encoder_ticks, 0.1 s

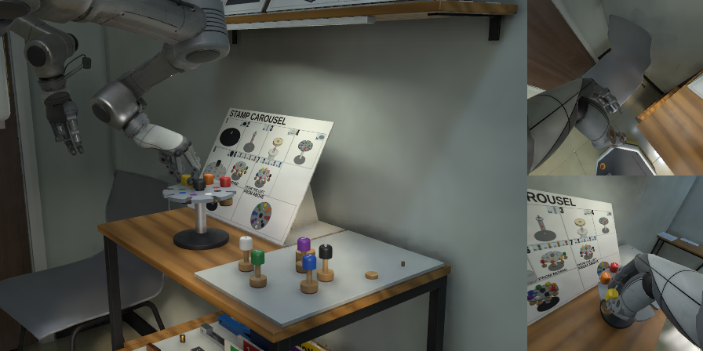R joints 85 2 -93 80 -129 103 -13, 543 108 940, 37 11 -92, 46 -89 8, 16, tips 16 35 134, 26 68 136, 7 67 135, -11 47 60. L joints 67 99 -93 131 -112 59 -43, 392 374 1000, 9 -50 -86, -20 -86 47, 49, tips 13 -18 134, 26 -84 136, 7 -84 136, -11 -43 72. Torso joints 830. Base. Camera -112 -1048 1238, 59 77 -22, 79 -61 -1
3011,2076,987,2958,577,3224,1897,16,16,35,134,26,68,136,7,67,135,-11,47,60,2812,3179,994,3533,772,2714,1562,49,13,-18,134,26,-84,136,7,-84,136,-11,-43,72,830,0,0,2048

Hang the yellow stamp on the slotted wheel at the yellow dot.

3009,2078,986,2958,577,3223,1897,2,16,48,130,25,61,134,7,62,133,-11,46,60,2812,3179,994,3533,772,2714,1562,49,13,-19,134,26,-84,135,7,-84,136,-11,-44,72,830,0,0,2048
